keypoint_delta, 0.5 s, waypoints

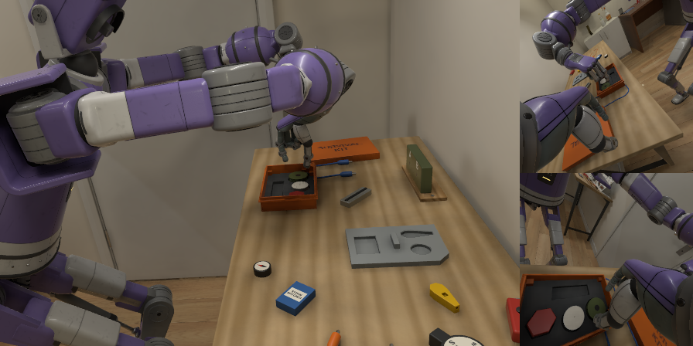R 38 390 925, 0 100 0, -70 0 71, 31, tips 15 15 124, 15 79 126, 6 44 74, -10 40 66. L 51 359 1141, 0 100 0, -5 0 100, 22, tips 16 -21 125, 15 -72 126, 7 -43 74, -10 -40 66. Base. Camera 451, -5 41 91, 99 11 0

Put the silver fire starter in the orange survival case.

R506496495514500479485500521t500481500i500519500m500500500r500500499 L500500500500501505500501496t500500500i500501500m500500500r500500500
